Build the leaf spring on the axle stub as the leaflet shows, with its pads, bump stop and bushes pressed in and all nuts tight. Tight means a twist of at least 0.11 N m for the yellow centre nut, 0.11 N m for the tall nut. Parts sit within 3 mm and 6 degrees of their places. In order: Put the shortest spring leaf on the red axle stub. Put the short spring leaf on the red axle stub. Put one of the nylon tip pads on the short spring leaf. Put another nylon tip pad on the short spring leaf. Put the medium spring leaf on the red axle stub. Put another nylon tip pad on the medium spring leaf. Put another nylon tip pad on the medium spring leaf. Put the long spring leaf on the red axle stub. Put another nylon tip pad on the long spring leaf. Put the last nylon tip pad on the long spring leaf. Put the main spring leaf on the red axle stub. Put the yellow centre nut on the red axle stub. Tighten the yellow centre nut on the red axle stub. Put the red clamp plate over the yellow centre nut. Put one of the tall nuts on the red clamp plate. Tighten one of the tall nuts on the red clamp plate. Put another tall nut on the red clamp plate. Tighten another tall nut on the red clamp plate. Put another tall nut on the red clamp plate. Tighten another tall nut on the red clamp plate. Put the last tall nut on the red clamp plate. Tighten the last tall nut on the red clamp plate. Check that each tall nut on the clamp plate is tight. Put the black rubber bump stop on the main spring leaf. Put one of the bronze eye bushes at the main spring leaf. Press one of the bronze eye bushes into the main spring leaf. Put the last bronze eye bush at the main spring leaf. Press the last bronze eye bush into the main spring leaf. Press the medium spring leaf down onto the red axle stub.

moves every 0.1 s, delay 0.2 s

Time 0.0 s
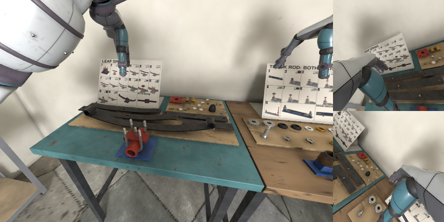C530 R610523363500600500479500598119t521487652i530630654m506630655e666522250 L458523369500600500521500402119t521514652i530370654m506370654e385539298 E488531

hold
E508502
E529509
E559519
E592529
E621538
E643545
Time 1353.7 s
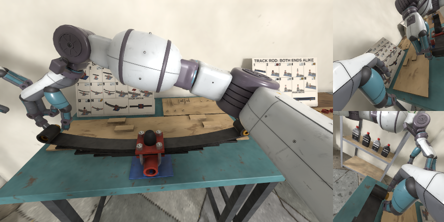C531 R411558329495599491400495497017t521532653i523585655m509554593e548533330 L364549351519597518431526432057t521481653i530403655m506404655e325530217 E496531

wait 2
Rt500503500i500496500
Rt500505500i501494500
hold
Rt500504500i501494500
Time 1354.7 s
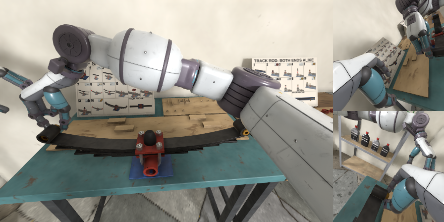C531 R411558329495599491400495498009t521537653i524579656m509554593e549533330 L364549351519597518431526432057t521481653i530403655m506404655e325529217 E496531

Rt500507499
Rt500508499m500500499
Rt500509499
hold
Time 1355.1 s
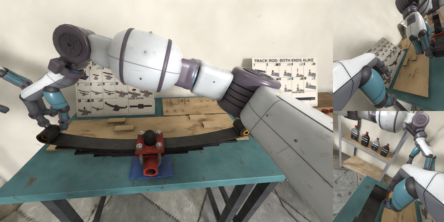C531 R411558329495599491400495498008t521538654i524579655m509555594e549532330 L364549351519597518431526432057t521481653i530403655m506404655e325529217 E496531

R499500501t501510499
R499500502t501511498
R498500503t501512498
R498501503t501511498
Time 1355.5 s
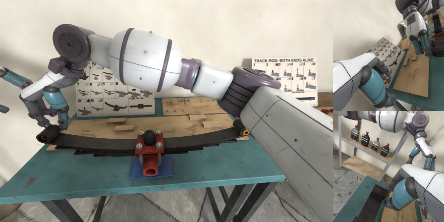C531 R411557329495599491400495498008t521538655i524579655m509555594e549532330 L364549351519597518431526432057t521481653i530403655m506404655e325530217 E496531

R498501503t500509497i500496499m500500499
R498501503t500510497i501494499m500499496
hold
Rm500500496
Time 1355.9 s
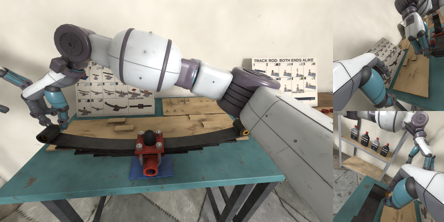C531 R411558330495599491400495498003t521542655i523578655m509555593e548533330 L364549351519597518431526432057t521481653i530403655m506404655e325530217 E496531

Rt501503499m500500496
Rt500502500m500500496
Rm500500496
Rt500501500
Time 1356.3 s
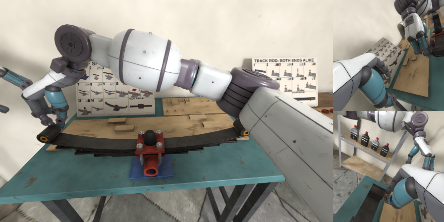C531 R410558330495599491400495498000t522551652i524572654m509554587e548533330 L364549351519596518431526432057t521481653i530403655m506404655e325530217 E496531

Rt500501500i500499500m500501498
hold
Rt500497501i500502501m499500509
Rt500500501i500499501
Ri500498501
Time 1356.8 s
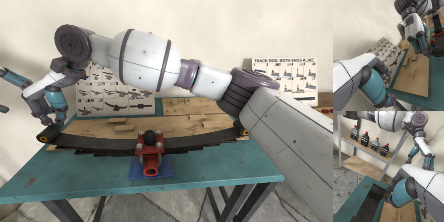C531 R410558330495599491400495498000t522552652i524572654m509555583e548533330 L364549351519597518431526432057t521481653i530403655m506404655e325529217 E496531

Rt500495500i500499500
R499498501t500490500i499504500
R499496502t500487500i499508500
R499493504t500487500i499510500
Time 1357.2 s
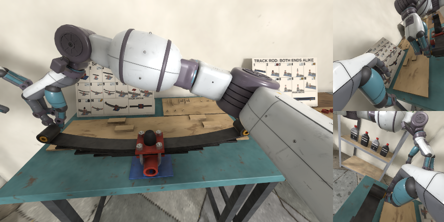C531 R410558330495599491400495498000t521551653i524571655m508555593e548533330 L364549351519597518431526432057t521481653i530403655m506404655e325529217 E496531

R500490505500499500500t500488500i499511500
R500489503501496499500t500488500i499511500
R499491500501492498500t500488500i498511500e490492499
R498492498501491497500t500488500i498511500
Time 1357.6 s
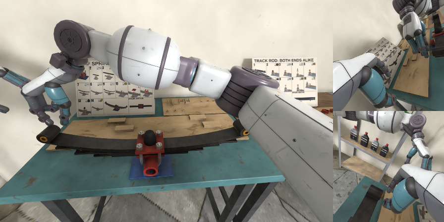C531 R410555332495599491400495497012t521535653i523581655m508555593e547532330 L364549351519597518431526432057t521481653i530403655m506404655e325529217 E496531

R499492498502490497500
R500492498502490497500
R500491497501490497500
R500491497501490497500
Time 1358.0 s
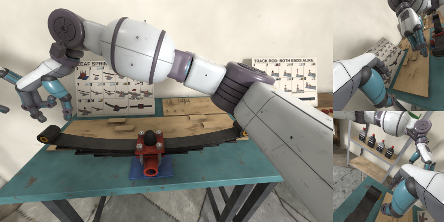C531 R410552331500600493401499484032t521522653i521594655m508555593e543529330 L364550351519597518431526432057t521481653i530403655m506404655e325530218 E496531

R499492495502490497500
R499492496502490497500
R499492496502490497500
R499493497502490497500
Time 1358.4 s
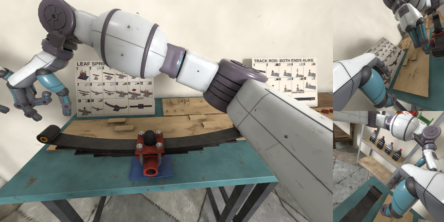C531 R410548330504600495405503470034t521520653i521596655m508555593e537527329 L364550351519597518431526432057t521481653i530403655m506404655e325530217 E496531

R500495496502490497500
R500497495503490497500e490491497
R500498494504490497500e492484497
R500497495504491498500e495478496 Le500502500
